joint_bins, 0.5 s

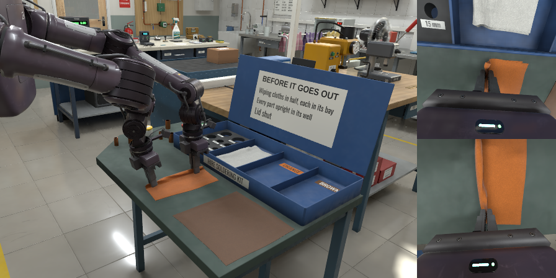R joints 73 -3 -110 77 -61 -25 147, 430 93 17, 23 6 -97, 36 -93 3, 3. L joints 75 18 -106 54 -61 -3 149, 588 156 14, 7 0 -100, 35 -93 3, 7. Torso joints 782. Base. Camera 316 -875 562, 27 89 -37, 96 -28 3

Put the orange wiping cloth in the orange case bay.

138 138 139 146 112 130 137 0 139 132 136 146 113 122 138 15 128 128 128 128
